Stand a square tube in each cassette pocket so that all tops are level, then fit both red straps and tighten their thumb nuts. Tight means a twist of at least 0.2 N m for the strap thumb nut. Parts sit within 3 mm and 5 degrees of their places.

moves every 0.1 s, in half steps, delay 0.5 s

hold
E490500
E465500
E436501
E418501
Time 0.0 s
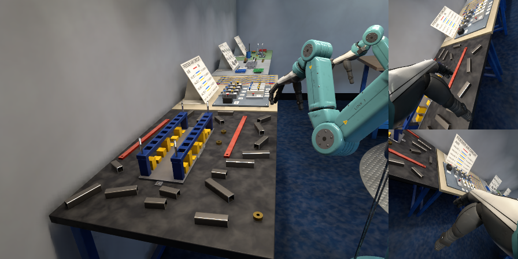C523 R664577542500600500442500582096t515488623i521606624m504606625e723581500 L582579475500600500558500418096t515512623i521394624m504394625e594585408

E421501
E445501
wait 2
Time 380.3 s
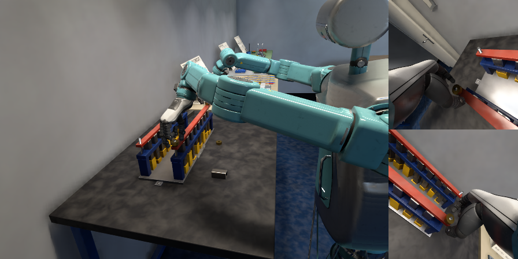C523 R508588533500600500404500529025t509520624i515576625m506544574e601560535 L477588431500600500566500575029t515484625i515423625m506456574e520542382

Rt500504500i500495500 L499500498500530500500
R499498498500496500500t500503500i500495500 L499500498500530500500t500497500i500503500
R500500500t500503500i500495500 L502500499500530500500t500494500i500505500
Rt500503500i500495500 L501500498500530500500i500505500
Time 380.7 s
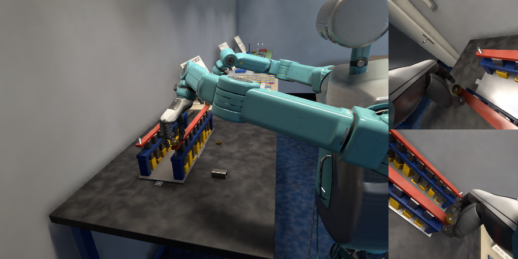C523 R508588533500600500404500529025t515519624i515575625m506544574e601560535 L477588431500600500566500575028t515483625i515423625m506456574e520542382

Rt500503500i500495500 L499500498502520499500t500495500i500506500
Rt500504500i500495500 Lt500495500i500506500
Ri500499500 L500500500500502500500t500495500i500506500
Rt500504499i501495498 Lt500495500i500506500
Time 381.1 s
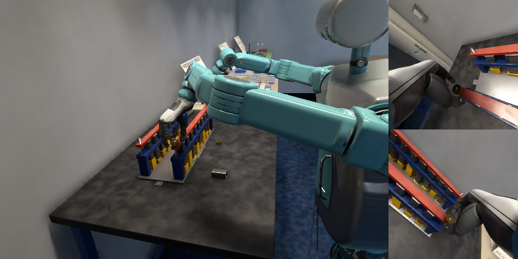C523 R508588533500600500403500525017t515524624i515569625m507544574e601560535 L477588431500600500581500559026t515482625i515425625m506456574e518540376

Rt501516495i503483494m500500498 Lt500494500i501506500
Rt502527490i504472488m500500497 Lt500499500i501506500
Rt503530488i505470486m500500497 Lt501489497i502510497m500500499
R499500498500502500500m500500497 Lt502477492i503521492m500500497
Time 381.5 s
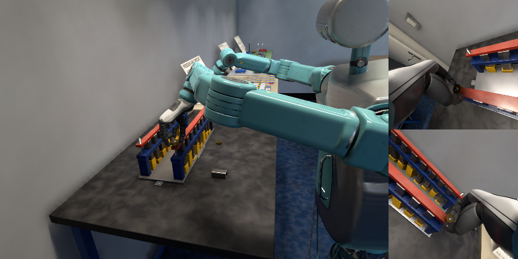C523 R508588533500600500403500525013t516527624i515565626m507544574e601560535 L477588430500600501587500549017t515476625i515431626m507456574e516539371

R500498500500516500500m500500497 Lt503466486i505531485
R501498504500530500500t505529488i503472487m500500497 Lt503467486i505529486m500500497
R502500506500540500500m500500497 Lt504467486i506531486m500500497
R502500506502542499500 Lm500500497
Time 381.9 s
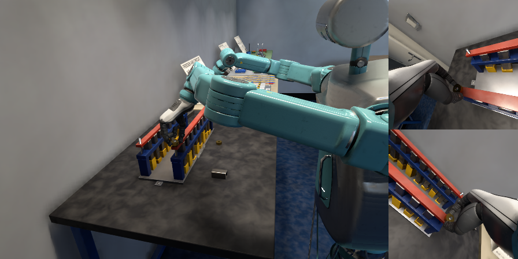C523 R508588533500600500403500525010t516529624i520563625m507544572e601560535 L477588430500600500587500549012t515473625i516436626m507456574e516539371

R501500504502542499500t509529488m500500497 L498500501500514500500m500500497
R501498504500542500500 L500500500500530500500
R501498504500544500500t511529488m500500497 L498498501500540500500m500500497
R503500503500542500500 L498498501500542500500
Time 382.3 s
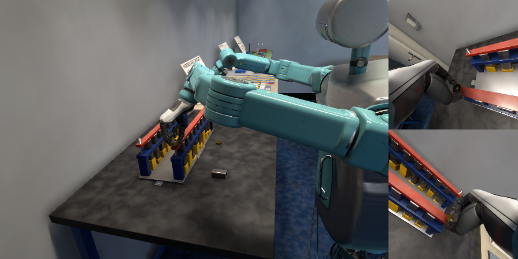C523 R508588532500600500407500537009t512529624i517562625m507544568e600560535 L477588430500600500587500549009t515471624i516438625m507456571e516539371

R503500503502528499500 L498500501502540499500t501468486i506531485m500500497
Rt514529488m500501499 L498500501502540499500
L499500502500542500500
L501498502500540500500m500499498
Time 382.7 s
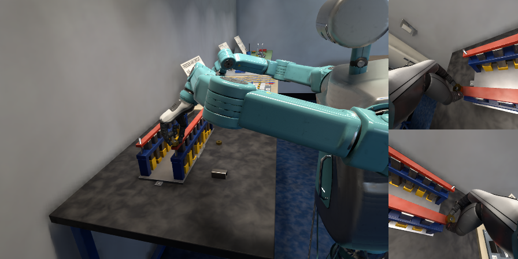C523 R508588532500600500422500563009t510529623i518562625m507544565e596560534 L477588430500600500593500537009t517471624i515437626m507456567e515539368

Rt516530488 L501498502500528500500
hold
hold
L501498502502500499500
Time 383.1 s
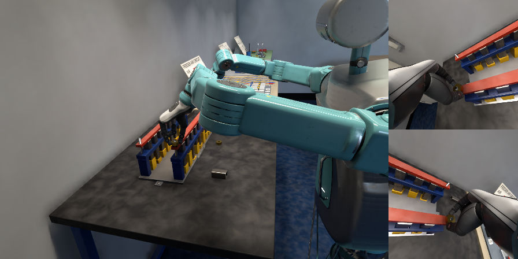C523 R508588532500600500432500574009t509530623i518562625m507544563e593560533 L477588430500600500599500512009t518471624i515438625m507456564e513539360

Rt516530487
Rt510517495i501483494 L501498502500506500500
R502498501500498500500t501502500i500498500 L501500502500520500500
R502498501500494500500t500499500i500501500 L501500502500530500500
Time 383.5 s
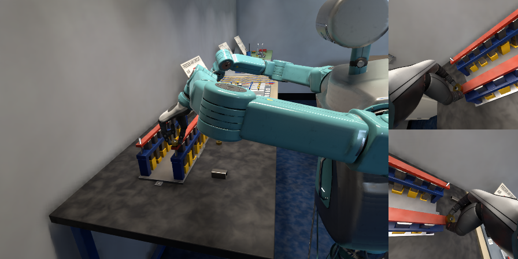C523 R508588532500600500432500574009t510529623i518562625m507545563e593560533 L477588430500600499600500493010t518471624i515438625m507455562e512539355

Rt500499500i500501500 L501498502500534500500t500468487
Rt500498500i500501500 L501498502500536500500
R500500500t500498500i500502500 L501500502502536499500
Rt502491500i499509500m500499504 L500498500502528499500
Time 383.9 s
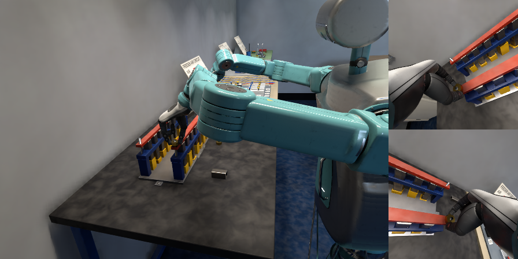C523 R508588533500600500432500574010t511529623i518562625m507545563e593559533 L477588430500600500600500491010t517471624i515438625m507455562e512539355

Rt503490500i498514499m500498507 L500498500500514500500
Rt504493501i498509500m500498507
Ri498503500m500500506 L501498502500502500500
Rm500501505
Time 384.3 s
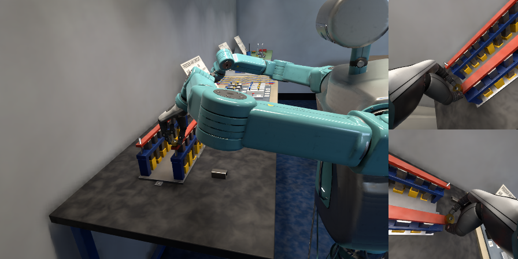C523 R508588533500600500430500572014t510527624i518565626m507545563e594559533 L477588430500600500594500466010t517471624i515438625m507455562e511540350

Rt501500500
Lt499474490i505526489
L500500500500496500500t499490497i502510497
L500500500500492500500t500501500i500499500
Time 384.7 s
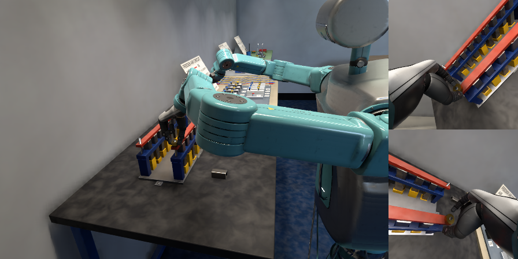C523 R508588533500600500431500572028t513517624i516577625m507543570e594559533 L477588430500600500590501457010t517471624i515438625m507455562e511541347

Lt500501500i500499500
Lt500501500i500499500
Lt500501500i500498500
Lt500504500i500495500m500500501
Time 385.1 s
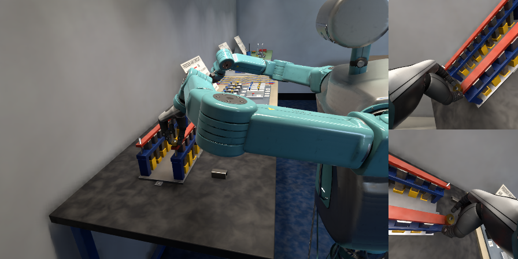C523 R508588533500600500431500572028t515517624i516576625m507544574e594559533 L477588430500600500590500457010t517471624i515438625m507455562e511542347

Lt499510500i500490500m500501505
L500500500500494500500i500490500m500501506
L500500500499462498500t499506500m499500506
L500500500499424498500t499502500m499500506
L501500502500402500500t499500500m500500505
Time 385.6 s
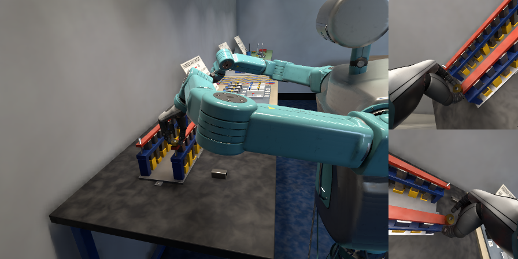C523 R508588533500600500430500572028t515517624i516576625m507544574e594559533 L477588430500600500592501460014t517474625i515435626m507455562e511541347

L501500502500398500500m500501504
L500500500498396501500
L500500500498400501500m500500501
L502500499498432501500
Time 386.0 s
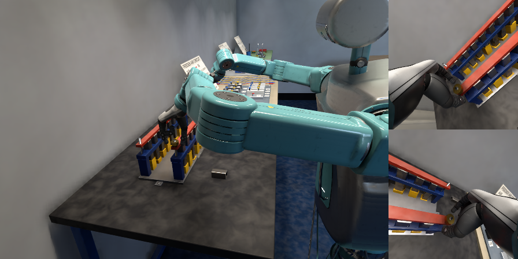C523 R508588533500600500430500572028t515517624i516576625m507544574e594559533 L477588430500600500595500470028t516483625i515424626m507456568e511541350

L502500499498472501500
L501500498498494501500
hold
hold
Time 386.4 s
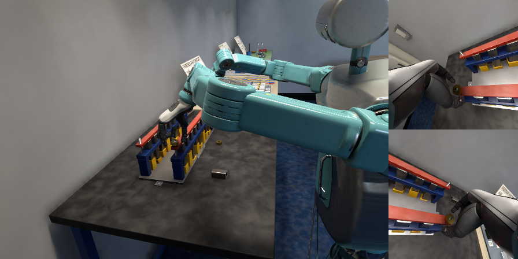C523 R508588533500600501431500572028t515517624i516576625m507544574e594559533 L477588431501600501592499540028t515483625i515423626m506457574e515539368

hold
hold
L500502500500492500500t500494500i500506500
L501502502501486502500
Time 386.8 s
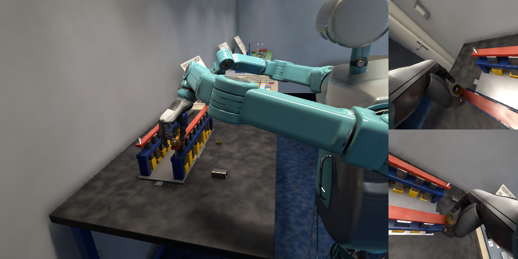C523 R508588533500600500430500572028t515517624i516576625m507544574e594559533 L477588430500600500575500566028t515483625i515423626m506456574e518541377

Lt500495500i500506500
L500500500500496500500t500495500i500507500
Lt500495500i500507500
Lt500495500i500507500
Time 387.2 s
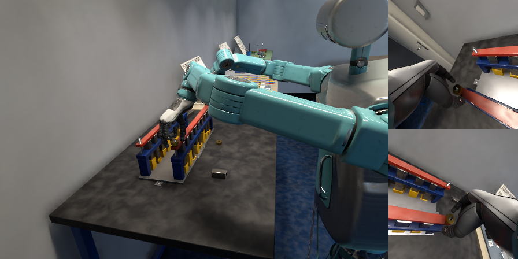C523 R508588533500600500430500572028t515517624i516576625m507544574e594559533 L477588430500600500575500566028t515483625i515423626m506456574e518541377

Lt500495500i501507500
Lt500499500i500505500
Lt501488497i502513496m500500499
Lt502476492i504524490m500500497
